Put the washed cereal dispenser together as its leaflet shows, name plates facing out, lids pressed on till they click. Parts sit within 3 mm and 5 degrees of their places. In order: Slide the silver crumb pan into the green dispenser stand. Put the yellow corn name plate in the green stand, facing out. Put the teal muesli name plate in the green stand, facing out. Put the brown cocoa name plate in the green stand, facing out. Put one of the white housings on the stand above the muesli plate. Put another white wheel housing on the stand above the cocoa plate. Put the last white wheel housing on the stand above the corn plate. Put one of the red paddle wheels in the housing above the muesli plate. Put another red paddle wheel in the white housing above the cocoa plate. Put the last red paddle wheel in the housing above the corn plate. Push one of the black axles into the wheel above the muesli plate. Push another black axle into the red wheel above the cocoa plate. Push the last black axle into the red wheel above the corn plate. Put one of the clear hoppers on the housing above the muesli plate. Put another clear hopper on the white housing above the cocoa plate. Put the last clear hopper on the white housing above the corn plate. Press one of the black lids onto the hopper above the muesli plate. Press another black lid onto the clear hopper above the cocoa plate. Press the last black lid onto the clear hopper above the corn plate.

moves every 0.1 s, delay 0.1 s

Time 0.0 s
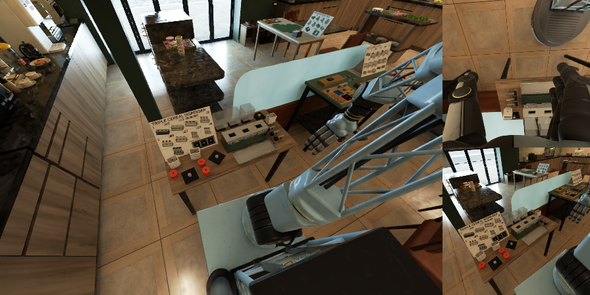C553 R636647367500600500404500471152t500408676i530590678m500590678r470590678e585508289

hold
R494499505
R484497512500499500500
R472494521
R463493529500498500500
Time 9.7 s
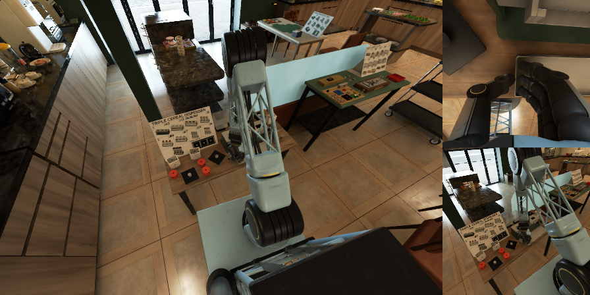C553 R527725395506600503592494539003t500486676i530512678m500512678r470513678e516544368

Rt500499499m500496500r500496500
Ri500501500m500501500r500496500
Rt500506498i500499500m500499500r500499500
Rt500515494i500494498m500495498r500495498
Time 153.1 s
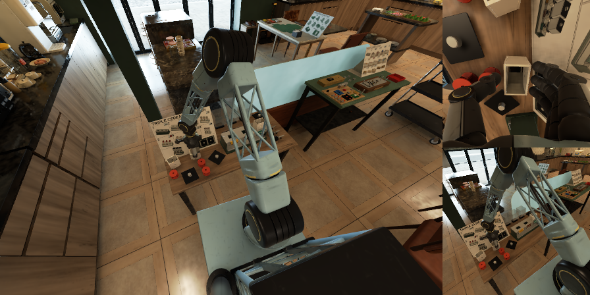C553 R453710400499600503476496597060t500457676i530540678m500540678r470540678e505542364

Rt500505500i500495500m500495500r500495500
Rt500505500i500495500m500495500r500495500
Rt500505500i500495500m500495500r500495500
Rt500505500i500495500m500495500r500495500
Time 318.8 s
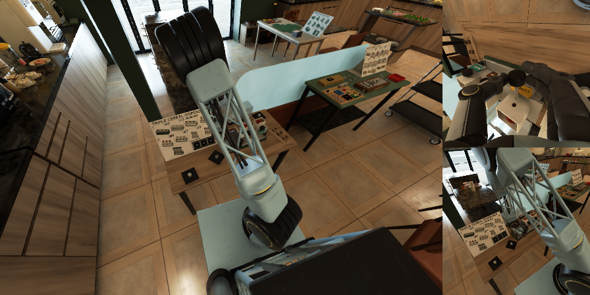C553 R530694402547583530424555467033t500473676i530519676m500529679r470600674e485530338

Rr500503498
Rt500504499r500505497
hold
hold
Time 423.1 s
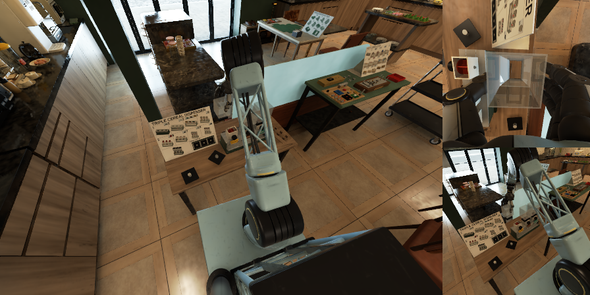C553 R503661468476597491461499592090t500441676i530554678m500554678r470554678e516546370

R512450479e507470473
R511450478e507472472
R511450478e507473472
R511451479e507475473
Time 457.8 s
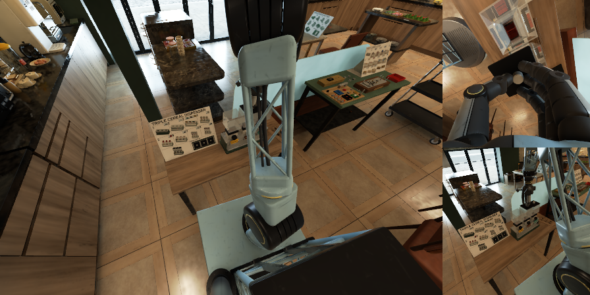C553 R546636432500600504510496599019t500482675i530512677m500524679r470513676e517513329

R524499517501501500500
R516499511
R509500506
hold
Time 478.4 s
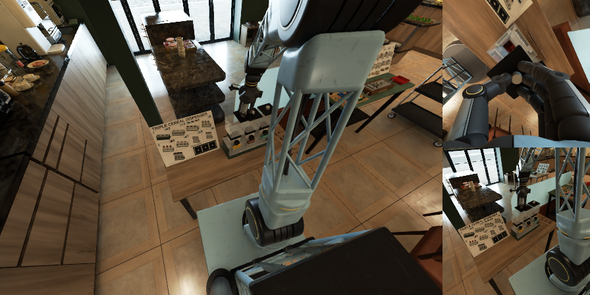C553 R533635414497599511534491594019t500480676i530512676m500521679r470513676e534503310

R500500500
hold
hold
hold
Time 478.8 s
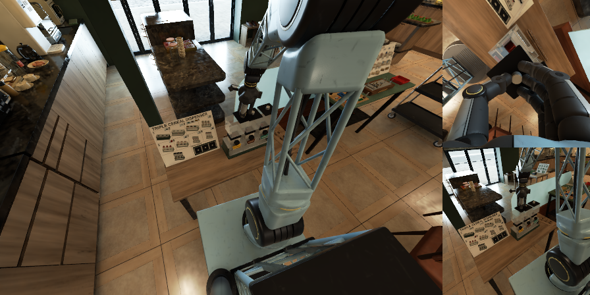C553 R533635414497599510534491594019t500480676i530512676m500521679r470513676e533503310

hold
R492505502499500500500
R484510505498500501500
R479514507
R480513507499499501500
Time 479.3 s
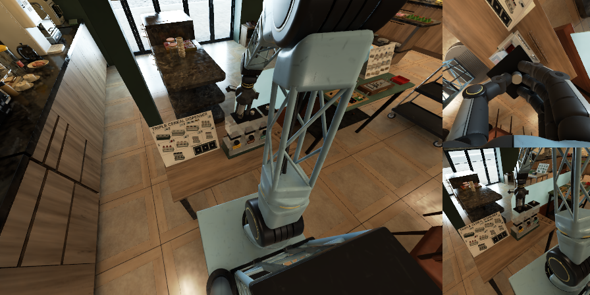C553 R528638415496600509534493594019t500480676i530512676m500521679r470513676e532504312

R485512504499499501500
R491510503
R496509501
R499507500
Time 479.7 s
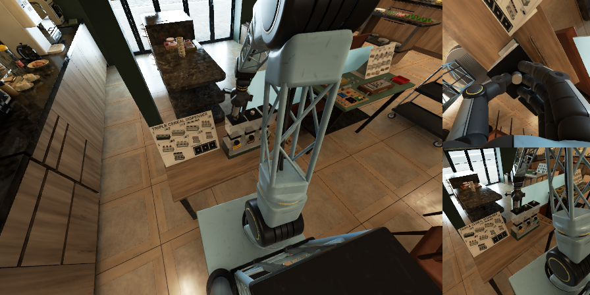C553 R523643417496600507533495594019t500480676i530512676m500521679r470513676e530506318

hold
R500501500
hold
hold
hold
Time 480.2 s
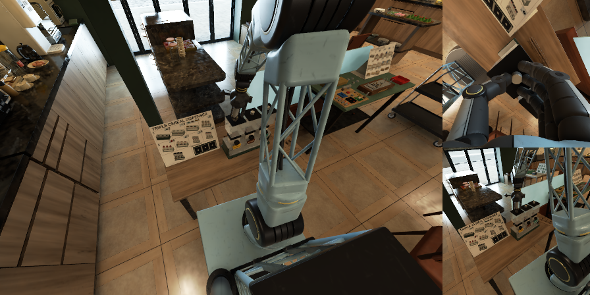C553 R522645417495600507533494594019t500479676i530512676m500521679r470513676e529507319

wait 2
R500501500
R500502500
R500503500
R501504500
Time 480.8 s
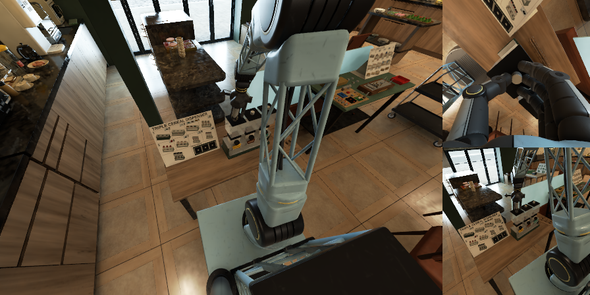C553 R522645417495600508533494594018t500479676i530512676m500521679r470513676e529507319

R500504500
R500505500
Rt500508497i500499500m500486495
R500506500t500509497r500499500
Rm500485495
Rt500510497
Ri500499500
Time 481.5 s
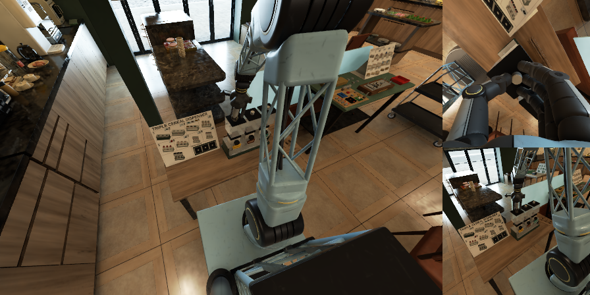C553 R523645417495600507533495594018t500480675i530510676m500521679r470512676e529507320

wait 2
R500504500
R500502500
R500501500
Rt500507498m500489496
R500500500t500502499m500496499
Rt500499500m500501500
Ri500501500r500501500
Rt500499500i500502500r500502500
Rm500501500
Rt500497500i500504500m500503500r500504500
Rt500492500i500510501m500506500r500510501
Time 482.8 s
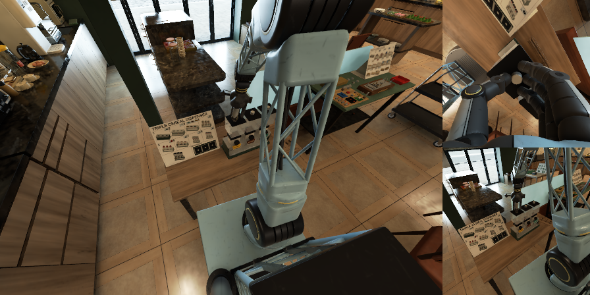C553 R523645417495600507533494594022t500478676i530512676m500523679r470514676e529507320

Rt500488499i500515501m500507499r500513501
Rt500488499i500513501m500504499r500511501
Rt500490500i500508501m500501499r500507501
Rt500497501i500504501
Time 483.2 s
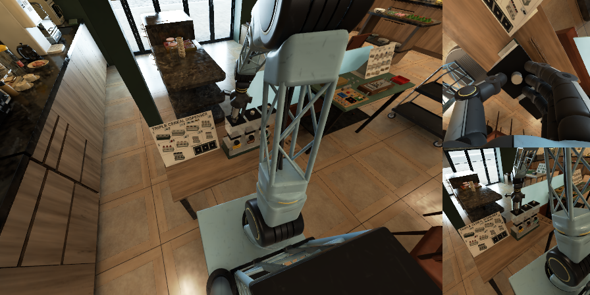C553 R523645417495600507533494594039t500467675i530526677m500529678r470526677e529507320

Rt500501501
Rt500503501
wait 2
R501499501t500503500
R501489501
R500476500
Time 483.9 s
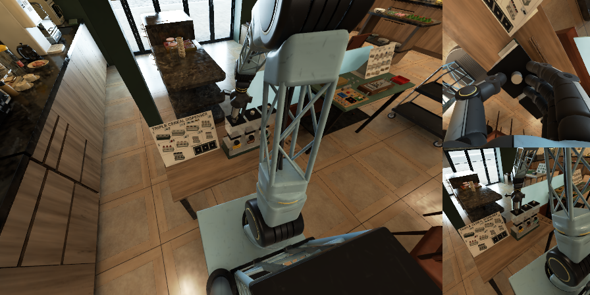C553 R523645417495600507533495594038t500468676i530528678m500529678r470528678e529507319

R500463499
R500457499
R500458501
R500464500
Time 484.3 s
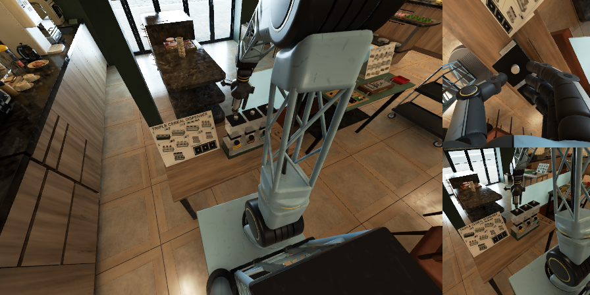C553 R523629417495600508533494594037t500469676i530528678m500529678r470528678e531504312

R500474500
R500484500
R499493501
hold
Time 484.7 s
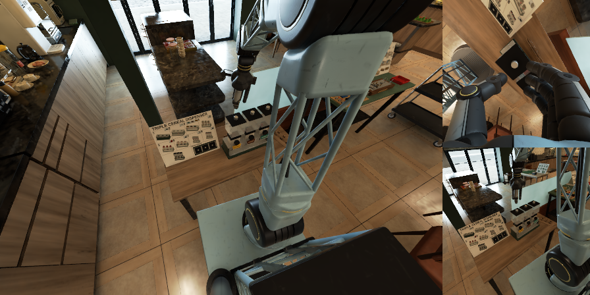C553 R523619417495600508533494594037t500469676i530528678m500529678r470528678e533502307

hold
hold
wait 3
R505499496t500497500i500504500m500503500r500504500
R510499491t500493500i500508500m500507500r500508500
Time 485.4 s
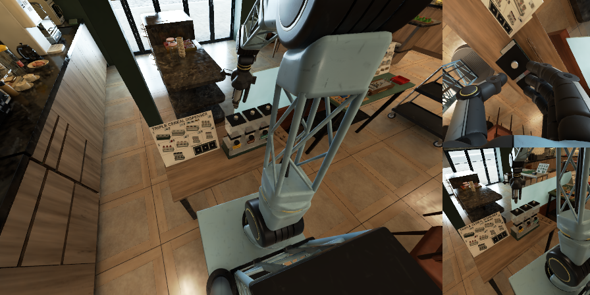C553 R523619417495600507533494594037t500469676i530528678m500529678r470528678e532502307

R512498489t500490500i500510500m500510500r500510500
R512498489t500488500i500511500m500511500r500511500
R511498490t500488500i500511500m500511500r500511500
R512499490t500488500i500512500m500511500r500512500
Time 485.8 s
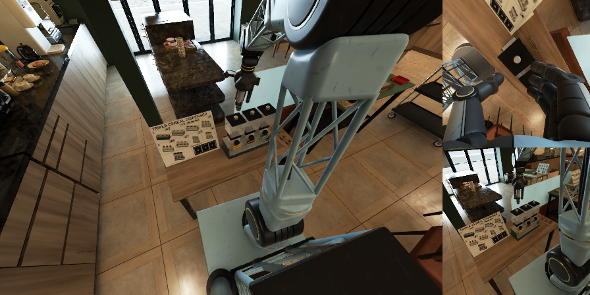C553 R527619413495600508533494594054t500461676i530538678m500538678r470538678e534501303

R512498490t500488500i500512500m500512500r500512500
R511498490t500487500i500512500m500512500r500512500
R511498489t500487500i500512500m500512500r500512500
R512499490t500487500i500512500m500512500r500512500
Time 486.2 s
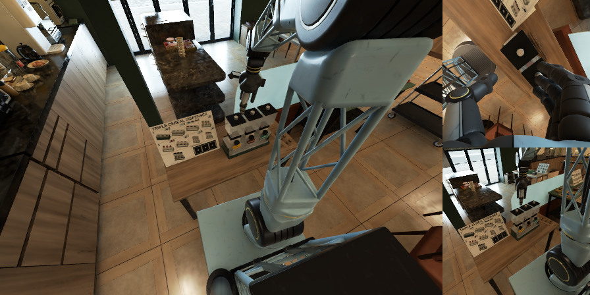C553 R532618409495600508533494594082t500447676i530552678m500552678r470552678e536500298

R512499490t500488500i500512500m500512500r500512500
R511498490t500487500i500511500m500512500r500511500
R511498489t500486500i500511500m500511500r500511500
R511498490t500488500i500511500m500511500r500511500
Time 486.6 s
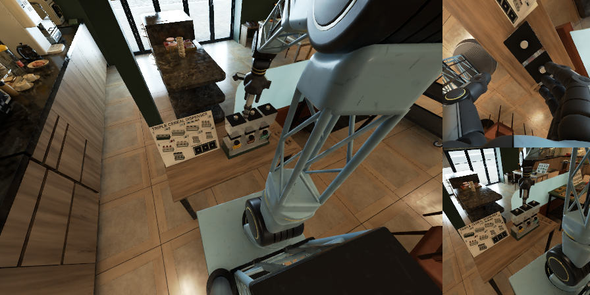C553 R536617404495600508533494594111t500433676i530566678m500566678r470566678e538500294

R510499492t500489500i500511500m500511500r500511500
R508499493t500488500i500511500m500511500r500511500
Rt500488499i500511499m500509500r500511499
Rt500492501i500510500m500506501r500510500
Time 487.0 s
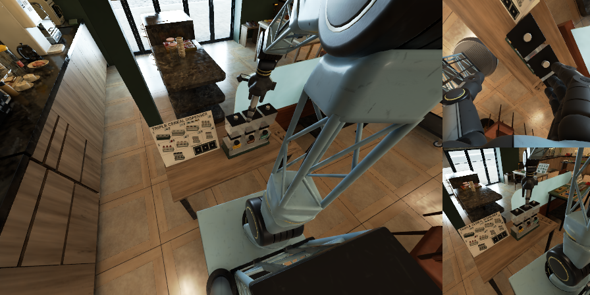C553 R540617401495600508533494594139t500418677i530580678m500581678r470580678e539499291

R500500500m500507500
Rt500496499i500503500r500503500
Rt500497499
hold
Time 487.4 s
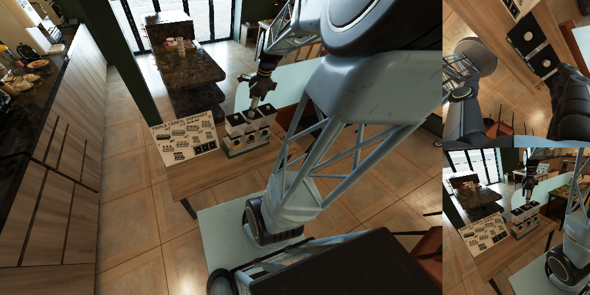C553 R541617400495600508533494594152t500410677i530591678m500590678r470591678e539499290

hold
hold
hold
hold
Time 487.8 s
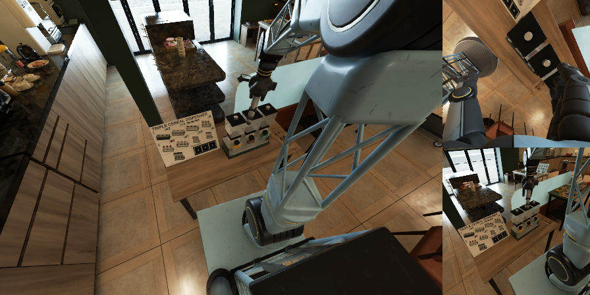C553 R541617400495600507533494594152t500407676i530591678m500591678r470591678e539499290

hold
hold
hold
hold
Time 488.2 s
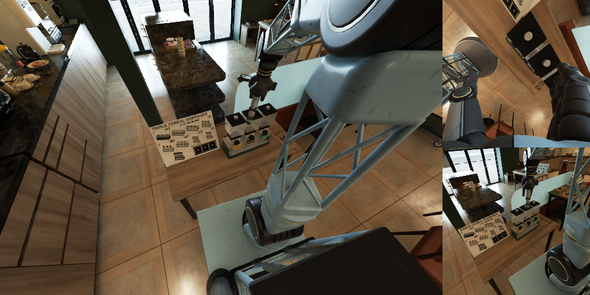C553 R541617400495600507533494594152t500407676i530591678m500591678r470591678e539499290

done
